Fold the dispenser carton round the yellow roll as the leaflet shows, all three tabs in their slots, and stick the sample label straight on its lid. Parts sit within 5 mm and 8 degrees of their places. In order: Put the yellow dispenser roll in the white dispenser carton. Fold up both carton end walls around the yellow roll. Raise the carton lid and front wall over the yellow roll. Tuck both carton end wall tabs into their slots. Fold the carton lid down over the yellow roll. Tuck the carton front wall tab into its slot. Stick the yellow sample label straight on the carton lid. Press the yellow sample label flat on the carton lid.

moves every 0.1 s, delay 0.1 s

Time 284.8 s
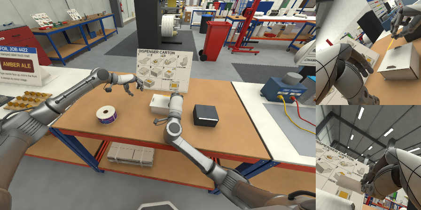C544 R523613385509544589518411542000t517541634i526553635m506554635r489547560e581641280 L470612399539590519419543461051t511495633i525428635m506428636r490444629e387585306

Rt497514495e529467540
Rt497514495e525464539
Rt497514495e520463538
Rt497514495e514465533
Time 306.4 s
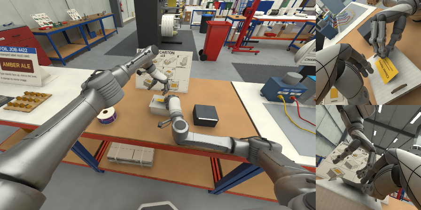C544 R513621384478558578509421561000t517541634i526555635m507552635r489547561e605616302 L504618402500600499403501523086t506531623i525428636m506428636r490444629e456559329

R499500500e500497503 L499502492e486494502
L497505490
R499500500 L496506489
L497505489
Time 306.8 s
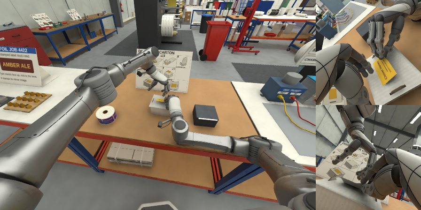C544 R513621384478558579510421561000t517541634i526555635m507552635r489547561e605615303 L504620401500600500403500523086t506531623i525428636m506428636r490444629e449558330

L499503491
R500499499 Le502500501
L499500497
hold
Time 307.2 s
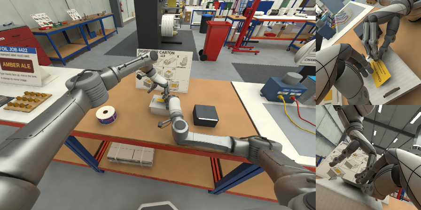C544 R513621385478558578509421561000t517541634i526555635m507552635r489547561e605615303 L504622398500600500403500523086t506531623i525428636m506428636r490444629e442560330

hold
hold
hold
hold
hold
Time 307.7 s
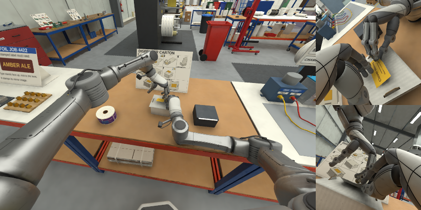C544 R513621385478558578509421561000t517541634i526555635m507552635r489547561e605615303 L504622398500600500403500523086t506531623i525428636m506428636r490444629e442560330

hold
L499500497
L499502497
L498503498
L499503498
L499502497
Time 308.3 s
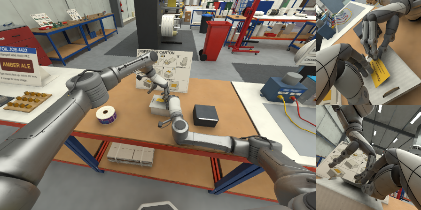C544 R513621385478558578509421561000t517541634i526555635m507552635r489547561e605615303 L504623398500600500403500523086t506531623i525428636m506428636r490444629e443560330

R499498498 L499501497
hold
R499499499
Li500499499
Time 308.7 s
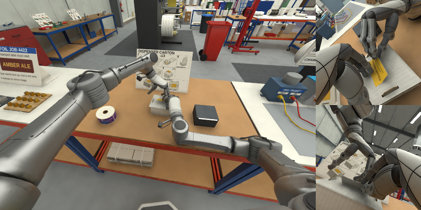C544 R513621384478558578509421561000t517541634i526555635m507552635r489547561e605615303 L504624398500600500403500523086t506531623i525428636m506428636r490444629e443561330

R499499499
hold
Rt502509497i499497499m499494497 L499500498
L499501498
